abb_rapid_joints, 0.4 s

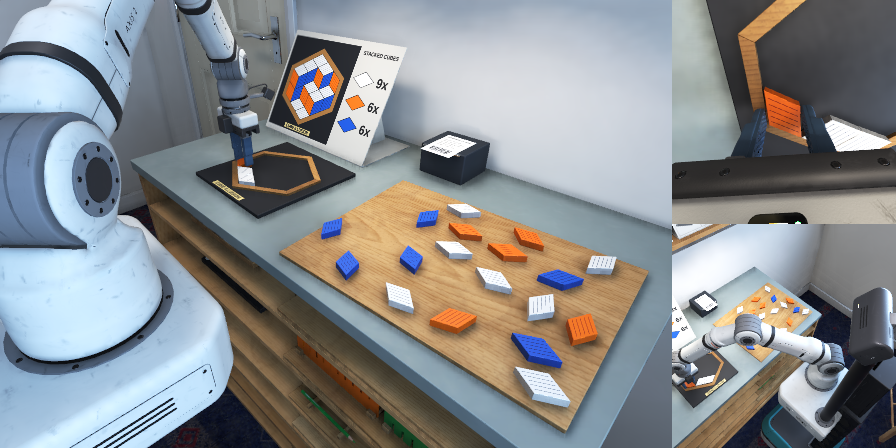R joints -45 56 79 0 45 46, 513 455 34, 0 -1 -100, -1 -100 1, 38. Torso joints 530. Base. Camera 36 -431 466, 55 63 -54, 74 -67 -2
MoveAbsJ [-45.2,56.2,78.7,-0.2,45.4,46.1], vmax, fine, tool0;
g_MoveTo 37.6;
Set_torso [530.0];
Set_base [0.0,0.0,0.0];

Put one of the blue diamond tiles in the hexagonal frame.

MoveAbsJ [-45.1,56.1,78.7,0.0,45.5,45.8], vmax, fine, tool0;
g_MoveTo 48.3;
